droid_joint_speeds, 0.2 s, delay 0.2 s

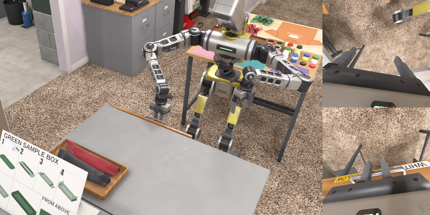R joints 78 43 -100 87 -105 67 52, 509 -228 752, 14 -1 -99, 6 100 0, 24. L joints 84 52 -76 118 91 -100 -55, 385 196 925, 0 0 -100, -86 50 0, 110. Torso joints 347. Base. Camera 1868 387 1952, -74 -33 -59, -44 90 5

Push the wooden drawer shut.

[-0.01, -0.07, 0.02, -0.16, -0.01, -0.05, -0.09, 0.78, 0.00, 0.00, 0.00, 0.00, 0.00, 0.00, 0.00, 0.00, 0.000, 0.000, 0.000, 0.00]
